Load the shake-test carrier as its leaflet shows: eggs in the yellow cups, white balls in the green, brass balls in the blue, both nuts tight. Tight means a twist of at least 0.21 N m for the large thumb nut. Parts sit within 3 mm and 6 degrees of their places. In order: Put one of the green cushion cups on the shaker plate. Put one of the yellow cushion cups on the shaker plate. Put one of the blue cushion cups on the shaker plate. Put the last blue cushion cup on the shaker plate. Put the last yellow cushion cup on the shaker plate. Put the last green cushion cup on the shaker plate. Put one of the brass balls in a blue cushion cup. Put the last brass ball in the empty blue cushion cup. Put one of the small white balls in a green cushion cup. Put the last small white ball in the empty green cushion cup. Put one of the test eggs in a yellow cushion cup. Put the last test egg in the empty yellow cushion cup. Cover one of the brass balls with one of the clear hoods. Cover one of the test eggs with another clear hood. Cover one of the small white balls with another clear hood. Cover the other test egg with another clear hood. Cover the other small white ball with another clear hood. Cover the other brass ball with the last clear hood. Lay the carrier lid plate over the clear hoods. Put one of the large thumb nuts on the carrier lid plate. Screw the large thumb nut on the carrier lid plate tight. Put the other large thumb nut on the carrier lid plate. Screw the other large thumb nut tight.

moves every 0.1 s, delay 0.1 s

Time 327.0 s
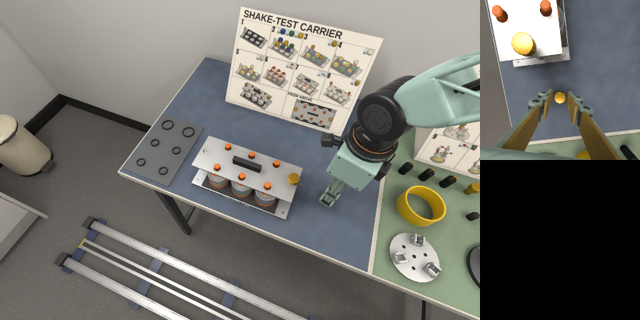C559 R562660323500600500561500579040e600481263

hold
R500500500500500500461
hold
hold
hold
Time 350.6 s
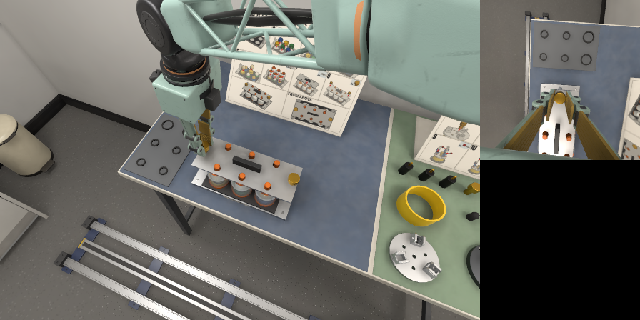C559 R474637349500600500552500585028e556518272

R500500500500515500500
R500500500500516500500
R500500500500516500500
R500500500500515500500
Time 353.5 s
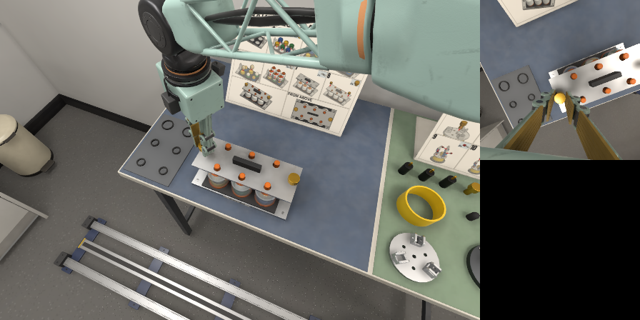C559 R474638349500600500551500414028e556518272

R500500500500533500500
R500500500500534500500
R500500500500534500500
R500500500500529500500
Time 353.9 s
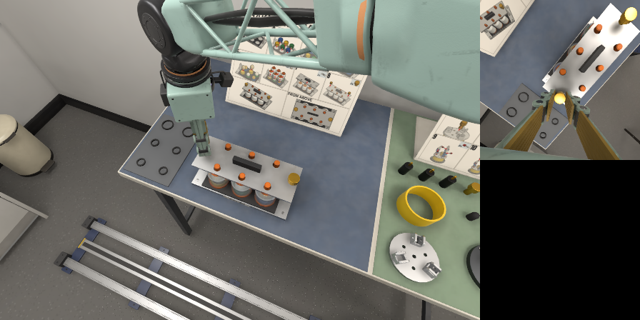C559 R474638349500600500497500400028e556518272

R500500500500516500500
hold
hold
R500500500500500500516
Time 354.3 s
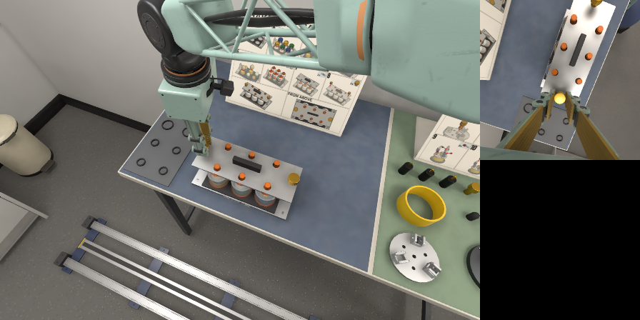C559 R474638349500600500483500402028e556518272

hold
hold
hold
hold
hold
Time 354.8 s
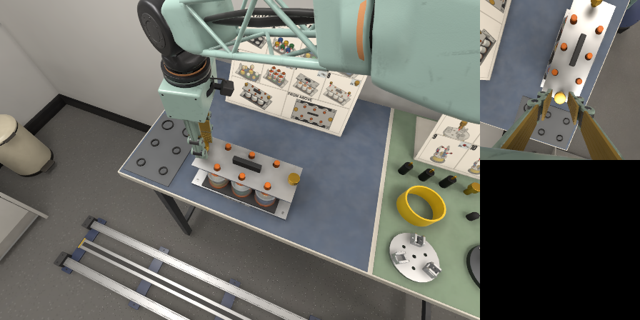C559 R474638349500600500483500402045e556518272

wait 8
R500500500500495500500
R500500500500483500500
R500500500500473500500
R499500500500470500500
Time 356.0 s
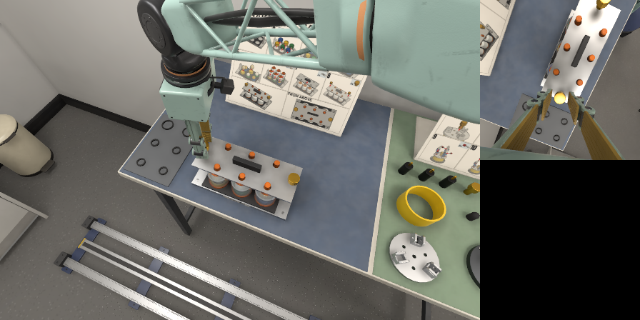C559 R474638349500600500499500400045e556518272

R499500500500469500500
R500500500500469500500
R500500500500469500500
R500500500500469500500
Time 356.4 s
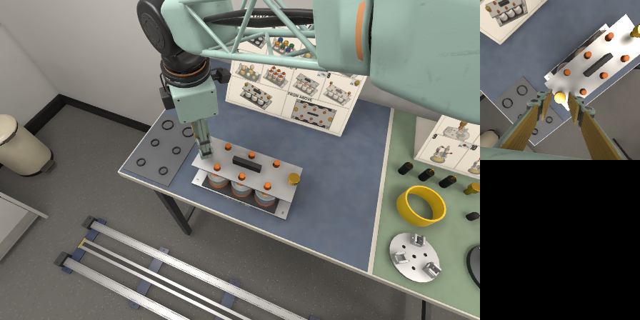C559 R474638349500600500544500410045e556518272

R499500500500470500500
R500500500500470500500
R500500500500469500500
R500500500500469500500
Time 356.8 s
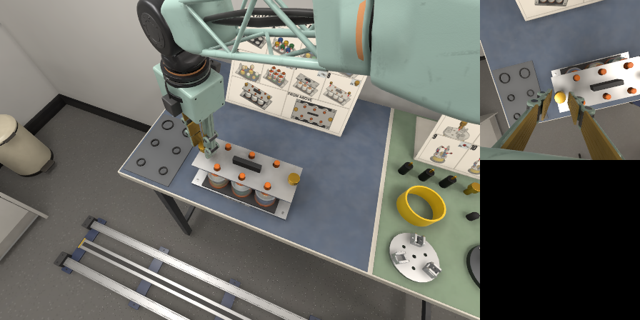C559 R474638349500600500583500444045e556518272

R500500500500470500500
R500500500500470500500
R500500500500469500500
R500500500500469500500
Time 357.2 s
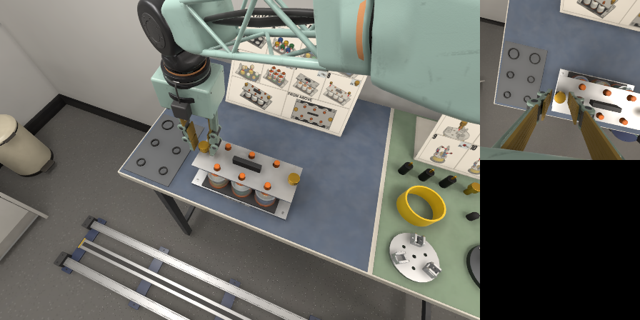C559 R474638349500600500599500488045e556518272

R501500500500470500500
R501500501500470500500
R500500501500469500500
R500500500500469500500
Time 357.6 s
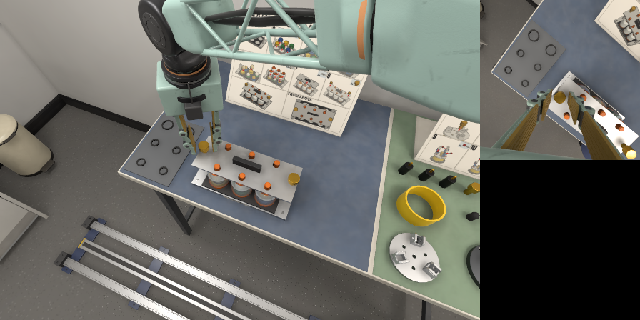C559 R474638349500600500596500528045e556518272

R500500499500469500500
R500499500500469500500
R499500500500469500500
R500500500500470500500
